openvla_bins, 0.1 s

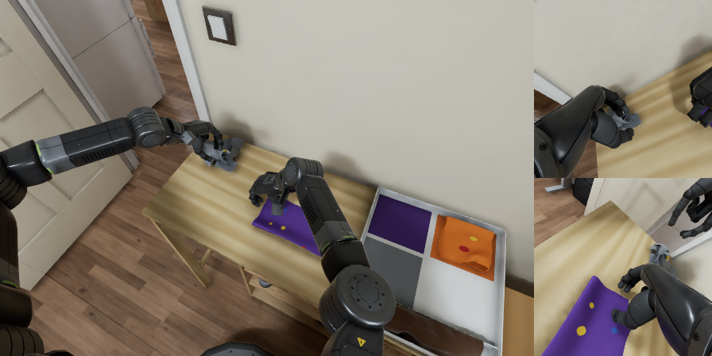R 1 79 861, 8 59 80, -88 -34 33, 41, tips 15 19 124, 24 75 125, 6 75 125, -10 40 66, -21 39 60. L -155 -75 842, 27 59 76, -48 77 -42, 29, tips 15 -25 124, 23 -69 125, 7 -69 125, -10 -40 66, -21 -39 60. Base. Camera 1613, -5 -58 -81

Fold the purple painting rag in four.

128 129 129 129 126 128 108 128 128 128 128 128 128 128 128 128 128 128 128 128 128 128 128 128 128 128 128 128 77 128 128 128 128 128 128 128 128 128 128 128 128 128 128 128 128 128 128
